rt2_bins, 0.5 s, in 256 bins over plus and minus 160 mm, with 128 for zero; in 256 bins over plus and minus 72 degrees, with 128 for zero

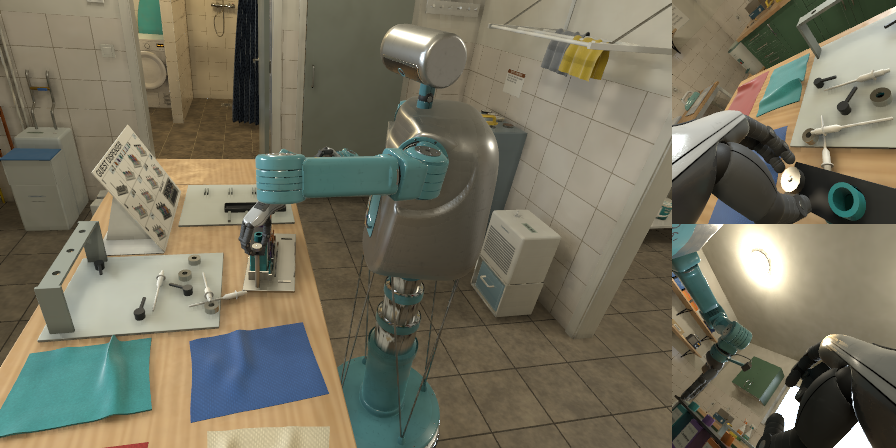R 332 -189 204, 40 84 -37, 16 33 93, 22, tips 17 21 106, 17 72 108, 6 44 74. L 416 203 146, 0 0 -100, -44 -90 0, 37, tips 15 -21 124, 24 -72 125, 7 -73 125. Base. Camera 143 1079 740, 7 -87 -49, -99 -13 8

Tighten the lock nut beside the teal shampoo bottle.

0 128 128 128 128 128 128 196 128 128 128 128 128 128 128 128 128 128 128 128 128 128 128 187 128 123 128 128 132 128 128 134 128 128 128 128
